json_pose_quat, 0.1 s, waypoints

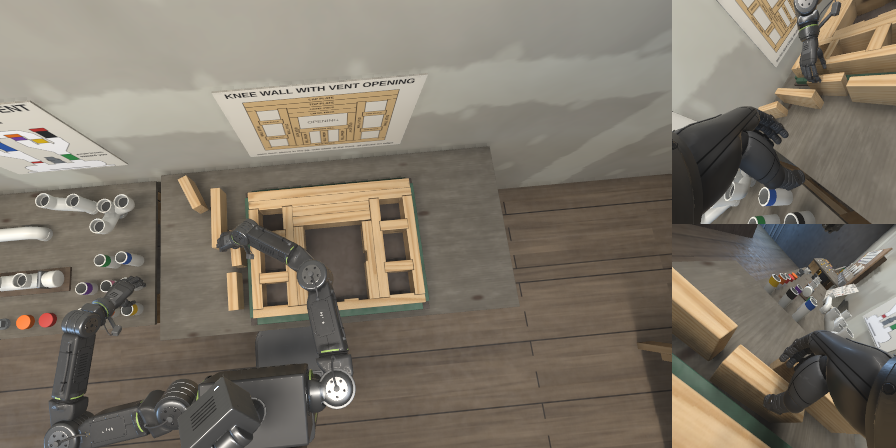R 530 142 104, 0 0 -100, -5 100 0, 48, tips 12 9 104, 18 70 106, 3 70 105, -10 70 103, -23 72 92. L 383 422 249, 0 -1 -100, -88 48 0, 48, tips 13 -9 104, 18 -70 105, 3 -69 105, -10 -70 102, -23 -72 92. Base. Camera 304 -232 1460, 20 -1 -98, -10 -100 0
{"right": {"position": [0.530, 0.142, 0.104], "rotation": [0.002, 0.026, -1.000, 0.001], "gripper": 0.048, "thumb": [0.012, 0.009, 0.104], "index": [0.018, 0.070, 0.106], "middle": [0.003, 0.070, 0.105], "ring": [-0.010, 0.070, 0.103], "little": [-0.023, 0.072, 0.092]}, "left": {"position": [0.383, 0.422, 0.249], "rotation": [0.003, 0.510, -0.860, 0.002], "gripper": 0.048, "thumb": [0.013, -0.009, 0.104], "index": [0.018, -0.070, 0.105], "middle": [0.003, -0.069, 0.105], "ring": [-0.010, -0.070, 0.102], "little": [-0.023, -0.072, 0.092]}, "base": [0.000, 0.000, 0.000]}

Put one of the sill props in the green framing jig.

{"right": {"position": [0.531, 0.141, 0.093], "gripper": 0.049, "middle": [0.004, 0.070, 0.106]}, "left": {"position": [0.383, 0.421, 0.249], "rotation": [0.002, 0.515, -0.857, 0.002], "gripper": 0.049, "index": [0.017, -0.071, 0.105], "middle": [0.003, -0.070, 0.105], "ring": [-0.010, -0.071, 0.102]}, "base": [0.000, 0.000, 0.001]}
